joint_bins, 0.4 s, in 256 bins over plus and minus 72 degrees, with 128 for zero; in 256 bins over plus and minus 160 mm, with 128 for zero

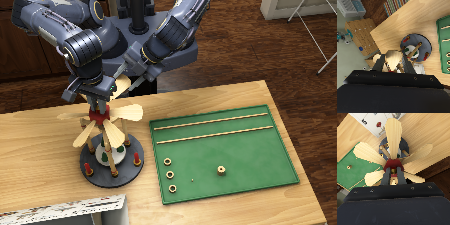R joints 11 46 58 57 -55 104 -118, 560 -166 297, 0 1 -100, -50 -86 -1, 17. L joints -16 32 17 85 10 57 -4, 456 -86 280, -4 -63 -78, 48 67 -57, 49. Torso joints 531. Base. Camera 1182 -77 1082, -59 10 -80, 17 99 1

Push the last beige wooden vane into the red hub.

128 128 128 128 128 128 128 0 128 129 128 126 128 127 128 90 128 128 128 128
